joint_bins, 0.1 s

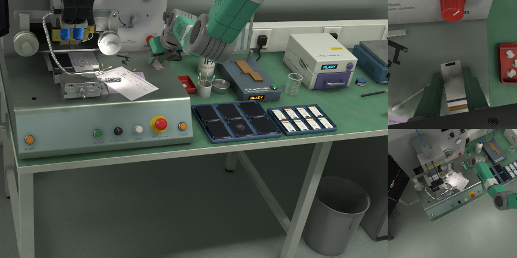R joints -48 19 64 67 -1 -46 -30, 557 55 16, 54 11 -83, 20 -98 0, 28. Torso joints 435. Camera -1091 652 951, 75 -35 -56, -33 -93 14

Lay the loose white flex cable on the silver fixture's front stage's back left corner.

120 124 129 139 128 120 135 60 128
